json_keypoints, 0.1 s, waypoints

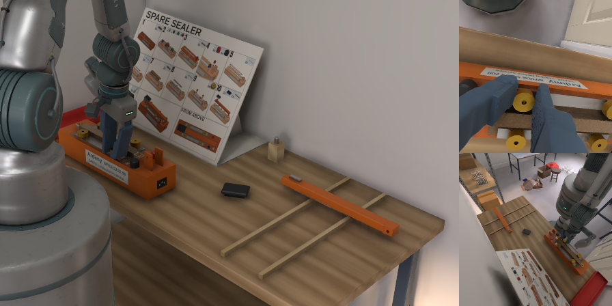R 377 286 84, -1 15 -99, -4 99 15, 22. Base. Camera -418 -1043 895, 58 67 -47, 77 -64 4
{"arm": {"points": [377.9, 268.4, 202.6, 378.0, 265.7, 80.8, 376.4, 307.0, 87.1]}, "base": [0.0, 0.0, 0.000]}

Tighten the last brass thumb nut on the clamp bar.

{"arm": {"points": [377.2, 270.2, 202.3, 377.2, 272.0, 81.3, 379.7, 304.0, 86.1]}, "base": [0.0, 0.1, 0.001]}
